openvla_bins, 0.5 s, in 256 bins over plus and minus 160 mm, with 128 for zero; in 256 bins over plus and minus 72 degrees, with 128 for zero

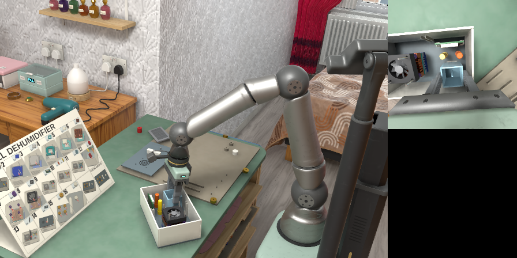R -69 215 1407, -14 89 43, -35 -45 82, 49. Base. Camera 921, 5 -88 -47

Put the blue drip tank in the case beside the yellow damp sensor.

128 128 128 128 128 128 148 128 128 128
